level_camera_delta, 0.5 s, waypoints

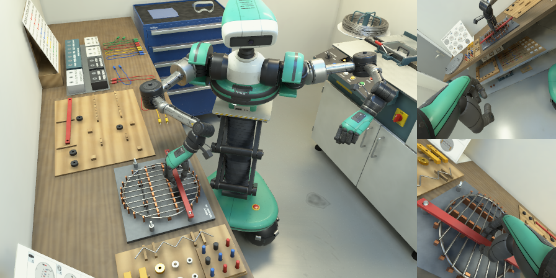R -101 910 895, 0 100 -1, -95 -1 -33, 12, tips 15 33 124, 24 60 126, 7 60 125, -10 43 56, -22 42 51. L 515 802 987, -1 100 -1, 86 1 50, 5, tips 18 -32 106, 18 -61 108, 6 -44 74, -10 -41 66, -22 -39 59. Base. Camera 965, 1 63 78, 100 -1 0

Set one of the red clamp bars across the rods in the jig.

R498506499500502500488t503522492i498487496m499489495r500500500l500500500 L501500500500500500501t500501500i500501500m500500500r500500500l500500499 B500500500
